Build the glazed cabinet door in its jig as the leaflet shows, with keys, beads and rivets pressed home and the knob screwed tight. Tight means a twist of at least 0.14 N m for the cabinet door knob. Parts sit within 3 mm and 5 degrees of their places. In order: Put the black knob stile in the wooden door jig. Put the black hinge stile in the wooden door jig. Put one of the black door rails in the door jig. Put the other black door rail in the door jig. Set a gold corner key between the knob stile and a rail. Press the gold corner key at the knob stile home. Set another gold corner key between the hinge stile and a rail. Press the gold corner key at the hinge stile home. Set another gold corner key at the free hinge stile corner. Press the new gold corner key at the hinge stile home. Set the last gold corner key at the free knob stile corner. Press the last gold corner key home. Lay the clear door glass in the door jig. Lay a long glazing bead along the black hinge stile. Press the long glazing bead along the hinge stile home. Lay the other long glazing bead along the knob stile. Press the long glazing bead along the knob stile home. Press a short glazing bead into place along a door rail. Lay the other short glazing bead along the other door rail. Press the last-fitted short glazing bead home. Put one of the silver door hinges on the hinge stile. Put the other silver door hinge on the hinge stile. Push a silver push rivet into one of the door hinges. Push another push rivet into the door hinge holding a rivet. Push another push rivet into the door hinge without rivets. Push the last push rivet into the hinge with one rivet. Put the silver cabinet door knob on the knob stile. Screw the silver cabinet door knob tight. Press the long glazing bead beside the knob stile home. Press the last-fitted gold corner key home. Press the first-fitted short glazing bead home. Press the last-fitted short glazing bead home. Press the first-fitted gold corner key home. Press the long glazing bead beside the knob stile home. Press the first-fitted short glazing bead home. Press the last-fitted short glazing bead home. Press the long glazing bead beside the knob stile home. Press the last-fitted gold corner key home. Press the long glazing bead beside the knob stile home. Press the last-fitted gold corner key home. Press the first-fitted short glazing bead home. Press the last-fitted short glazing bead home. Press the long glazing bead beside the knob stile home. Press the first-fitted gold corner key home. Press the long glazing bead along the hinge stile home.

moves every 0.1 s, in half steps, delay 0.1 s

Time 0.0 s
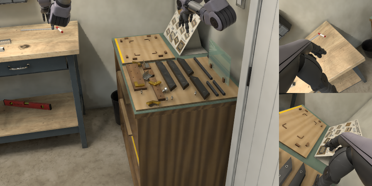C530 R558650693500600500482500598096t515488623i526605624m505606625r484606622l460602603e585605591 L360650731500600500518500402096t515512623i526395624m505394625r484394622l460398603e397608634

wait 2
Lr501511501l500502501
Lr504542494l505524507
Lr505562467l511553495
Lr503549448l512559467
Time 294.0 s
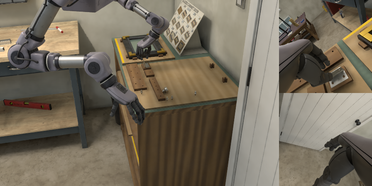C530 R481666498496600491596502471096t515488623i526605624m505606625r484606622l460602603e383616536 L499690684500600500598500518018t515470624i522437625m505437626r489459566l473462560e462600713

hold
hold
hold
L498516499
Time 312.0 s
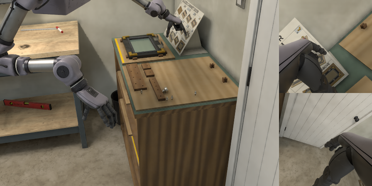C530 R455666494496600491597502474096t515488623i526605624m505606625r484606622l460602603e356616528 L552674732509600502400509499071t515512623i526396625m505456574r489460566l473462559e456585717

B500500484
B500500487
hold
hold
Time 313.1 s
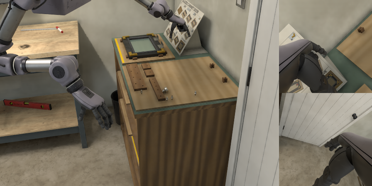C530 R451666493496600491596502471096t515488623i526605624m505606625r484606622l460602603e354616530 L557674728509600501400509502071t515512623i526396625m505456574r489460566l473462559e460585716

L488498417494528508500t500487501i499511501
L484498402493532510500t500488500i499510500
L483498392495534511500t500489500i499510500
L482500390495536511500t499490500i499510500
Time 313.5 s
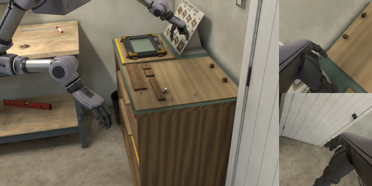C530 R451666493496600491596502471096t515488623i526605624m505606625r484606622l460602603e354616530 L555674715505600498401505516053t515499625i525407626m505456574r489460566l473462559e461582717

L479500387495538511500t500489500i499510500
L476500388495536511500t500489500i499510500
L471502389496536509500t500491500i499511500
L469506392496534509500t500493500i499511500
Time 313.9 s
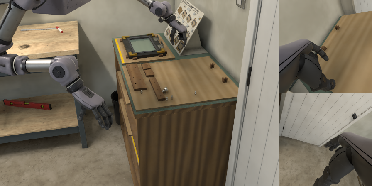C530 R451666493496600491596502471096t515488623i526605624m505606625r484606622l460602603e354616531 L550674690496600495410498543031t515484625i523421626m505456574r489460566l473462559e461585715

L464508392499536509500t500493500i499511500
L462508395501534506500t500491500i500506500
L455510398499534504500t500497500i500505500
L451514397501532503500t500496500
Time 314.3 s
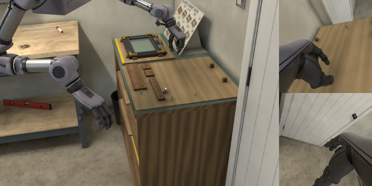C530 R451666493496599491596502471096t515488623i526605624m505606625r484606622l460602603e354616531 L543675669489599497423494563015t515475625i522434626m505456574r489460566l473462559e458597709

L449516403500530500500t500497499i500505499
L445516403500530500500t500490498i499510497m500500498r500500498l500500498
L440518409500530500500t500499500i500499500m500501500r500501500l500501500
L437520407499530497500m500500501r500500501l500500501
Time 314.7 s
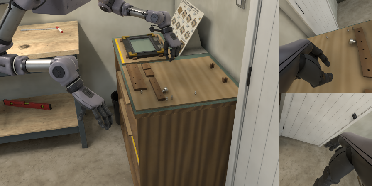C530 R451666493496599491596502471096t515488623i526605624m505606625r484606622l460602603e354616531 L532679648488599500439493579005t515469624i522441625m505456574r489460565l473462559e450613697

L434522412499530494500m500500501r500500501
L431522416499528494500
L429524416499526494500
L429526416499526494500
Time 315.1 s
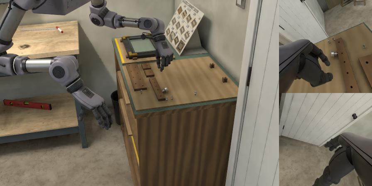C530 R451666493496599491596502471096t515488623i526605624m505606625r484606622l460602603e354616531 L519683630492600501457495590009t515470624i522437626m505457574r489460566l473462560e439625679

L425526418497526493500
L426526424497526493500
L435528435497522493500
L451530448499518494500
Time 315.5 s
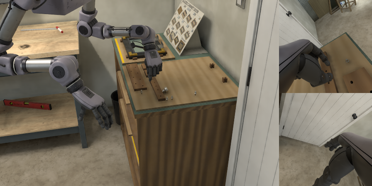C530 R451666493496599491596502471096t515488623i526605624m505606625r484606622l460602603e354616531 L504688614497600501474498596009t515470624i522437626m505457574r489460566l473462560e424631656

L471530471499510497500
L487528487
L497518498
hold
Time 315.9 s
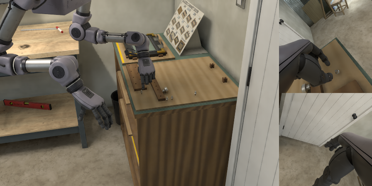C530 R451666493496599491596502471096t515488623i526605624m505606625r484606622l460602603e354616530 L497694606500600501482500598009t515470624i522437626m505457574r489460566l473462560e418631645

hold
hold
L493512503t500498500i500502500
L488522504498502499500
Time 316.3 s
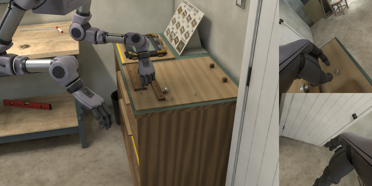C530 R451666493496600491596502471096t515488623i526605624m505606625r484606622l460602603e354616530 L497695606500600500482500598009t515470624i522437626m505456574r489460566l473462560e419631645

L486526503t500495499i499505499m500500498r500500498l500500498
L493520500t500498500i500502500m500500499r500500501l500501500
L497512498t500496499i500504499r500500499l500500499
Lt500501500i500500501m500500501r500500501l500500501
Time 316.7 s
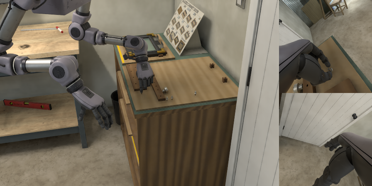C530 R451666493496600491596502471096t515488623i526605624m505606625r484606622l460602603e354616530 L495700606500600500483500598003t515466624i522441625m505456573r489460566l473463559e418631646

Lt500501500i500499500
Lt500501501i500500501
Lt500497501i500504500
Lt500496500i500505500
Lt500494500i500507500
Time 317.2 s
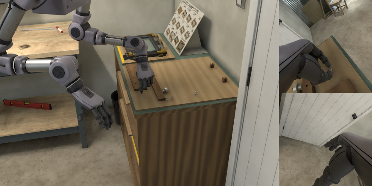C530 R451666493496600491596502471096t515488623i526605624m505606625r484606622l460602603e354616530 L495700606500600500483500598002t515466625i521442626m505456574r489460566l473462560e418631646

Lt500494500i500506500
Lt500498499i500504498
Lt501496498i500506497m500500498r500500498l500500498
Lm500500497r500500497
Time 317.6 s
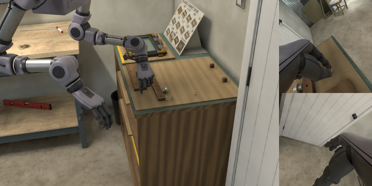C530 R451666493496600491596502471096t515488623i526605624m505606625r484606622l460602603e354616530 L495700606500600500483500598000t515463625i521446627m505456574r489460566l473462560e418631646

Li500504498m500500497r500500497l500500497
Lm500500497r500500497
hold
L500496500m500500498r500499498l500499498
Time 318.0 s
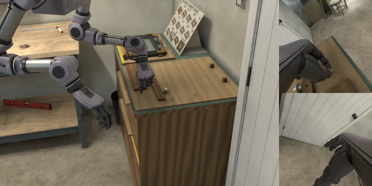C530 R451666493496600491596502471096t515488623i526605624m505606625r484606622l460602603e354616530 L495700606500600500483500598000t515463624i521446625m505456570r489460563l473462557e418631646

L500474500
L499452504500498500500
L504444519500488500500
L509452540500476500500
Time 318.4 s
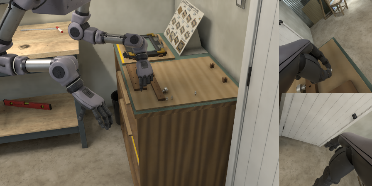C530 R451666493496600491596502471096t515488623i526605624m505606625r484606622l460602603e354616530 L495695606501600500482501598000t515463624i521446625m505456569r488459561l473461555e416630646

L512468554499466502500
L515482560499462502500
L515490560500460500500
L514492562500460500500
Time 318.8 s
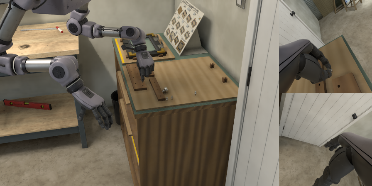C530 R451666493496600491596502471096t515488623i526605624m505606625r484606622l460602603e354616530 L497688616500600499462501592000t515463624i521446625m505456568r488459561l473461555e413627658

L512492561498460499500
L515492563499458497500
L515490560501460498500
L515490560501460498500
